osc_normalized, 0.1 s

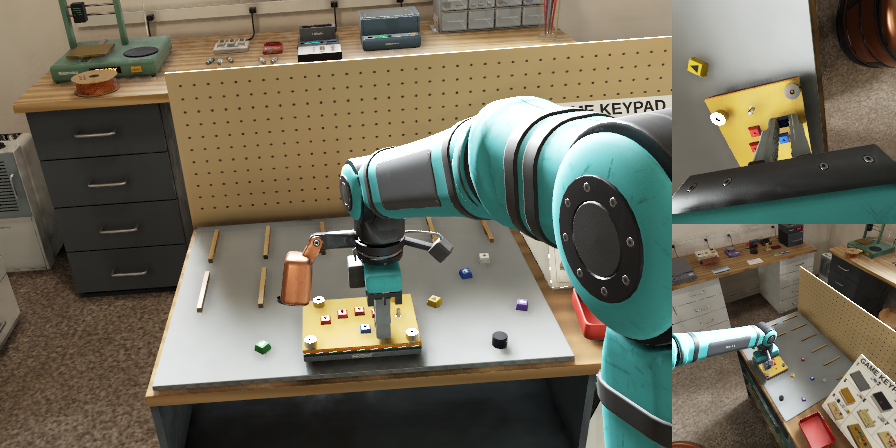R 700 -81 785, 0 1 -100, -92 38 1, 15. Base. Camera -30 287 1412, 81 -34 -49, -42 -91 -6

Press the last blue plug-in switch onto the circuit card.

[0.000, 0.000, 0.000, 0.000, 0.000, 0.000, 0.75, 0.000, 0.000, 0.000]
